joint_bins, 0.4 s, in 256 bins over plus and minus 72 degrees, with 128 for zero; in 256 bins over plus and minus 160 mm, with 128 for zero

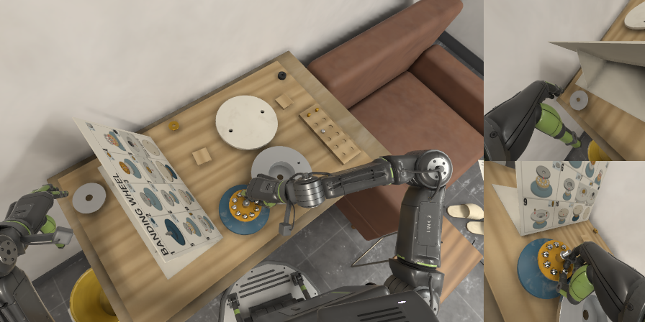R joints 115 25 -97 115 85 -56 48, 398 48 68, 0 0 -100, 65 76 0, 4, tips 18 33 107, 18 59 109, 6 45 63, -10 43 55, -22 42 50. L joints 121 74 -78 73 90 -95 -5, 450 522 219, 0 -1 -100, -100 9 0, 96, tips 15 12 123, 21 -106 124, 4 -106 125, -13 -107 122, -28 -104 102. Torso joints 255. Base. Camera 201 222 904, 37 -19 -91, -30 -95 8

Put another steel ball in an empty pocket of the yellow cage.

128 128 128 128 128 128 128 33 128 122 129 127 136 128 128 127 132 128 127 131 128 126 131 128 128 128 128 128 128 128 255 128 128 128 128 128 128 128 128 128 128 128 128 128 128 128 128 128 128 128
